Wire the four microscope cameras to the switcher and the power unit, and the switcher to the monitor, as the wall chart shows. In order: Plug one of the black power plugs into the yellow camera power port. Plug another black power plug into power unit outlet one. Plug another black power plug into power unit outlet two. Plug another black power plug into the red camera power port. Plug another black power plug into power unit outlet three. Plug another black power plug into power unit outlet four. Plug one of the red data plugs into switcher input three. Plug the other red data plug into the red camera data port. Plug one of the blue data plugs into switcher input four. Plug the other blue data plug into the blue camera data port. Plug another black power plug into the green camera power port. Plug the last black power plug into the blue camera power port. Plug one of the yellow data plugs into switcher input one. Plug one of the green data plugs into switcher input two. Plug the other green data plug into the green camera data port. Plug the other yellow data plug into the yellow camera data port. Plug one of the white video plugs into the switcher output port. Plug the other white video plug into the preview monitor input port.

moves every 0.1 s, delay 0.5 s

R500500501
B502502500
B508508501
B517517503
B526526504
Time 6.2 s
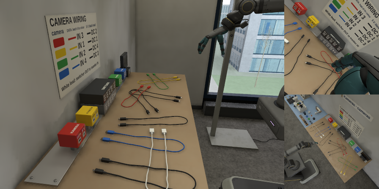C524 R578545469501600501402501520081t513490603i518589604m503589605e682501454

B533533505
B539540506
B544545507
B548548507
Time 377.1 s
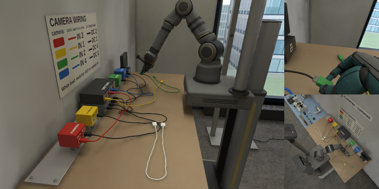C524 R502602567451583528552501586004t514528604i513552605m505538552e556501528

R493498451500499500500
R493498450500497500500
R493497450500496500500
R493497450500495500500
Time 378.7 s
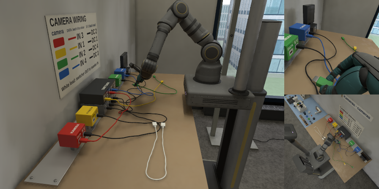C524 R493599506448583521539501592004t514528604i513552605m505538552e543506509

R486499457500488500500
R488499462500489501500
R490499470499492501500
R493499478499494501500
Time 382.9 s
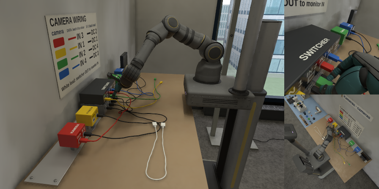C524 R465601476450586504509501600004t514528605i513552605m505538552e532521497

R496500502
hold
Rt501514495i502487496m500500501
R498500501t502516494i503485495
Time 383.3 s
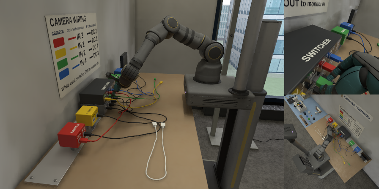C524 R464601476450586503509501600004t514528605i513552605m505538552e532522497

Rt502518493i503483493
Rt503519492i504480492
Rt503521491i504477490
Rt503522491i501476489
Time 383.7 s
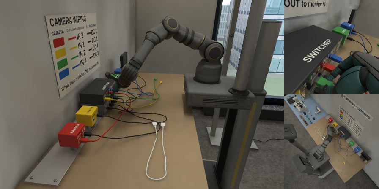C524 R463601477450586503509501600004t514528605i513552605m505538552e532522497

Rt503521491i497476488
Rt505518493i501479491
Rt506522491i503476489
R499500500500501500500t505519492i502479491
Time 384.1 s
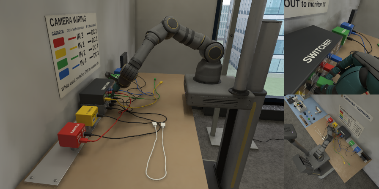C524 R464601477450586504510501600002t514530604i520552606m505538553e532522497

R498500500500502500500t505518493i502481492m500500499
R497501500500504500500t504512496i502488496
R496501500500506500500i502487496
R494501500500506500500t504516494i501483493
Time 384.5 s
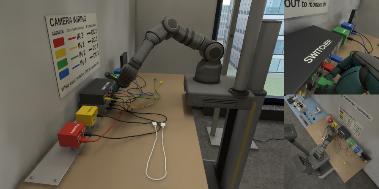C524 R463601477450586503509501600003t513530604i515552605m505538553e532522497

R493501500500506500500t505519493i503481492
R492501501t505521491i504478490
R491501501t505524489i504476489m500500501
R491500502t506526488i504474487
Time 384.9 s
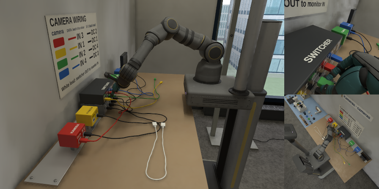C524 R463601476450586505512501599004t514529604i514552605m506538552e531523496

R490501502
Ri505474488
hold
hold
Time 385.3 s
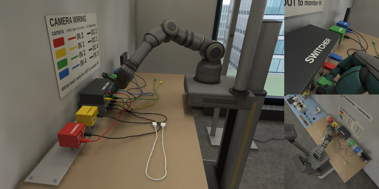C524 R462601476451587508518501598003t513529604i514552605m506538552e530526494

hold
hold
R494501501
R493501501
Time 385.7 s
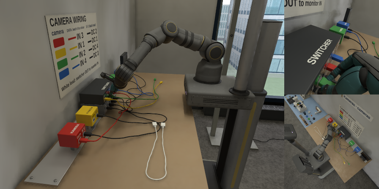C524 R461601476451587508518501598003t513530604i513552605m506538553e530527494

R492501501
hold
R492502501499500501500
hold
hold
